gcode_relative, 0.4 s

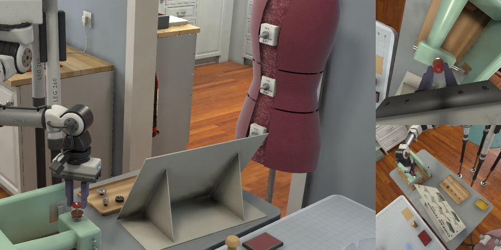R 780 70 162, 0 0 -100, -57 -82 0, 25. Base. Camera 2052 -250 901, -84 41 -37, 41 91 7

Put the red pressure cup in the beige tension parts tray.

G91 G1 X-0.9 Y0.0 Z11.5 A0.0 B0.0 C0.0 S23.6
